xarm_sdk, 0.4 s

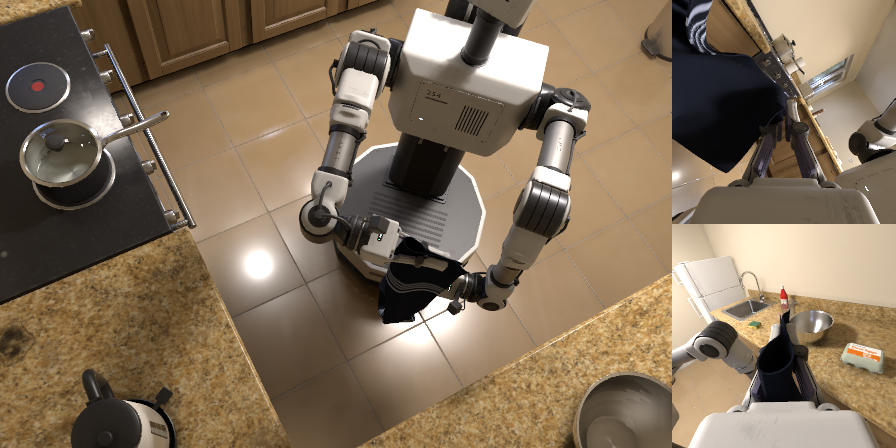R 650 19 1307, 1 100 -1, 99 -1 -12, 2. L 519 -5 917, 8 -99 10, -55 4 84, 2. Camera 1111 -108 2317, -42 -6 -91, -29 95 8
right.set_servo_cartesian([649.9, 19.5, 1306.8, -93.1, -83.1, 2.6])
right.set_gripper_position(19)
left.set_servo_cartesian([519.4, -5.0, 916.6, 83.1, -32.7, 8.1])
left.set_gripper_position(17)

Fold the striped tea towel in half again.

right.set_servo_cartesian([599.4, 17.2, 1375.2, -90.9, -88.9, 0.7])
right.set_gripper_position(0)
left.set_servo_cartesian([541.9, -14.8, 865.9, 77.5, -62.7, 11.7])
left.set_gripper_position(0)
